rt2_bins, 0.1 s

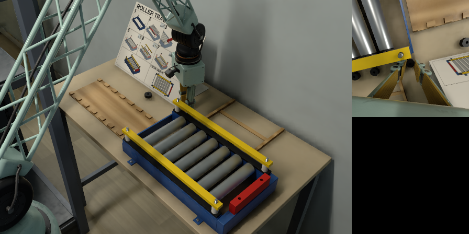R 774 120 29, 0 0 -100, 37 93 0, 29. Camera -42 -694 990, 52 55 -65, 73 -68 0

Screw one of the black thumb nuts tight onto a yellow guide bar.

0 127 129 133 128 128 128 225
